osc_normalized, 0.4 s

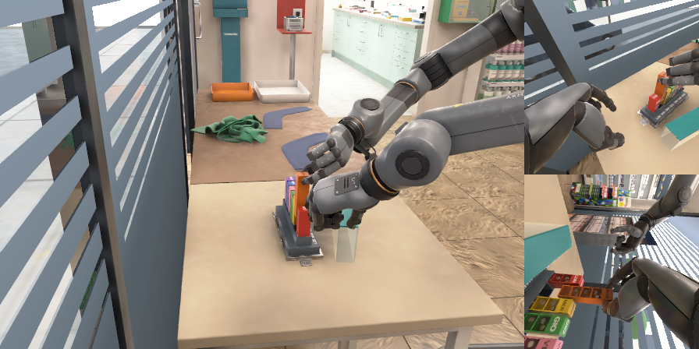R 679 40 177, 84 11 -53, 2 97 23, 8, tips 17 29 123, 25 60 124, 6 45 64, -14 43 57. L 654 224 172, -9 -42 -90, -98 20 1, 28, tips 17 -16 123, 26 -77 125, 6 -44 75, -13 -40 66. Base. Camera 807 884 552, -4 -91 -40, -100 4 1

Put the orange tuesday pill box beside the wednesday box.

[0.003, 0.001, -0.069, 0.000, 0.000, 0.000, 1.00, 0.000, 0.000, 0.000, 0.000, 0.000, 0.000, 0.000, 0.000, 0.000, 0.000, 0.000, 0.000, 0.000, 0.000, 0.000, 0.000, 0.000, 0.000, 0.42, 0.000, 0.000, 0.000, 0.000, 0.000, 0.000, 0.000, 0.000, 0.000, 0.000, 0.000, 0.000, 0.000, 0.000, 0.000]
